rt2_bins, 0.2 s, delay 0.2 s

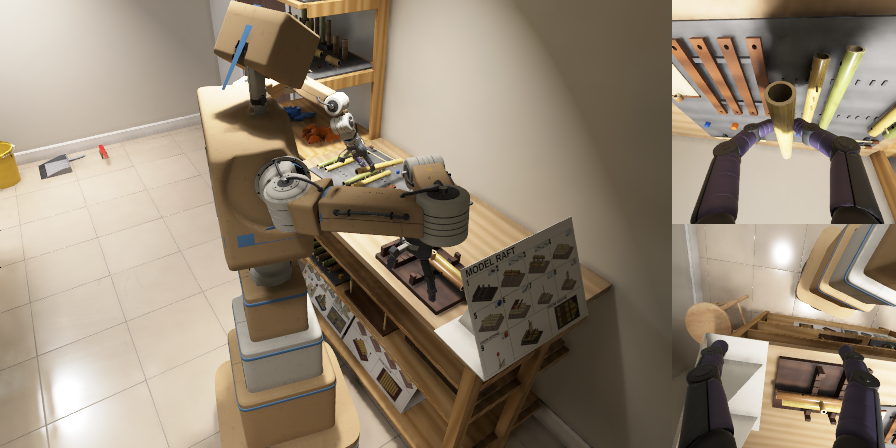R 316 -275 204, -4 -4 -100, -35 94 -3, 126, tips 0 -74 146, 0 74 147. L 463 415 121, 48 8 -88, -35 93 -11, 18, tips 0 17 145, 0 -17 146. Base. Camera -115 -1017 1010, 24 76 -60, 96 -30 1

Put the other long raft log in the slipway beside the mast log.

0 128 128 128 128 128 128 0 128 128 128 128 128 128 128 128 128 128 128 128 250 128 137 134 128 115 138 128 128 128
